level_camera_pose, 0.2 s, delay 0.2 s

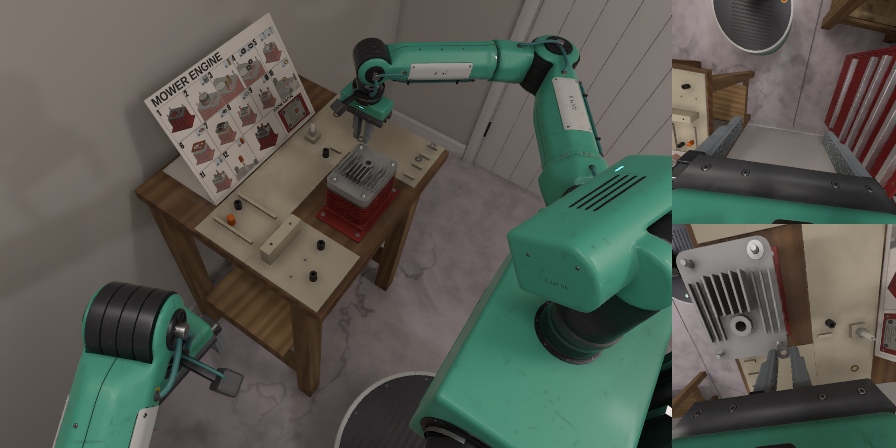R 96 810 794, -1 100 0, -82 -1 57, 17. L -173 641 169, 0 100 0, -58 0 -82, 110. Base. Camera 971, 4 83 55, 100 -4 0
R524702449499600500418499557017 L457660292500600500442500418110 B500500500

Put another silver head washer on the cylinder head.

R525703447500600500418500557000
